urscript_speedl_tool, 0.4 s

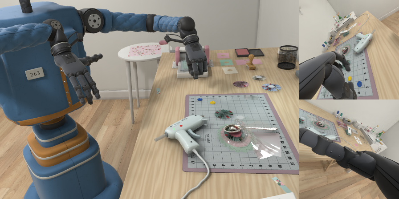R -256 381 834, 0 100 0, 61 0 -79, 96, tips 124 1 32, 32 128 111, 6 124 121, -21 133 108. L 142 457 1055, 2 100 -8, -25 8 96, 17, tips 17 -22 107, 26 -68 109, 6 -44 75, -13 -40 67. Camera 1316, -4 46 89, 100 9 0

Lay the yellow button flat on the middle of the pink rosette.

speedl(in_tool([0.000, 0.000, 0.000, 0.00, 0.00, 0.00]), a=5) # right
rq_move(0) # right
set_thumb([0.000, 0.000, 0.000]) # right
set_index([0.000, 0.000, 0.000]) # right
set_middle([0.000, 0.000, 0.000]) # right
set_ring([0.000, 0.000, 0.000]) # right
speedl(in_tool([-0.067, -0.071, 0.048, -0.12, 0.02, 0.16]), a=5) # left
rq_move(211) # left
set_thumb([0.000, -0.009, 0.000]) # left
set_index([0.002, -0.005, 0.002]) # left
set_middle([0.000, 0.000, 0.000]) # left
set_ring([0.000, 0.000, 0.000]) # left
